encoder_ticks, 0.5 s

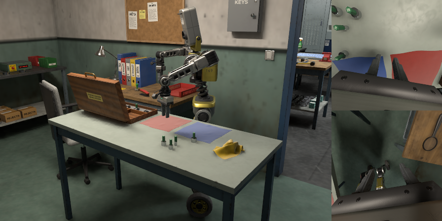R joints 103 73 -103 122 -87 87 -127, 359 -298 172, 0 1 -100, -9 -100 -1, 68. L joints 57 124 -81 113 100 -65 29, 180 547 128, 0 -1 -100, 65 -76 1, 33. Torso joints 468. Base. Camera -86 2175 680, 15 -94 -30, -99 -16 -1
3222,2882,878,3440,1059,3042,609,68,2691,3456,1122,3339,3189,1305,2383,33,468,0,0,2048

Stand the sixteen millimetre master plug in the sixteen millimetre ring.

3225,2882,880,3440,1063,3046,609,68,2704,3462,1058,3122,3269,1298,2221,33,465,0,0,2048
